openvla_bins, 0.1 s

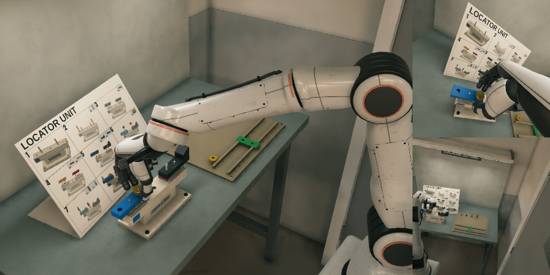R -179 132 1120, 0 81 58, -65 -44 62, 44, tips 21 34 176, 33 99 178, 9 100 178, -14 58 91, -30 54 82. Camera 882, 0 -81 -58

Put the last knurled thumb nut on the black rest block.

128 120 123 128 128 128 82 128 128 128 128 128 128 128 128 128 128 128 128 128 128 128
